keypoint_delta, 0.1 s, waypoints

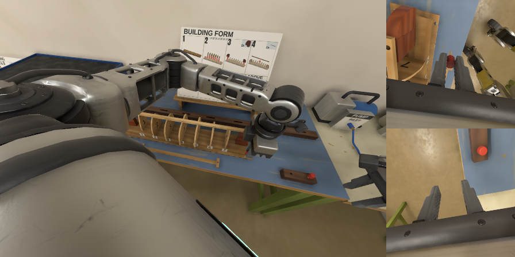R 441 387 77, 0 100 -1, 21 1 98, 36. L 190 386 207, 1 100 1, -21 1 -98, 14. Base. Head 41 52. Camera 503, 0 78 62, 100 0 0

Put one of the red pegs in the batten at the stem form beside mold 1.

R492523551500500502500499502 L438492517501500512495500484 B500500500
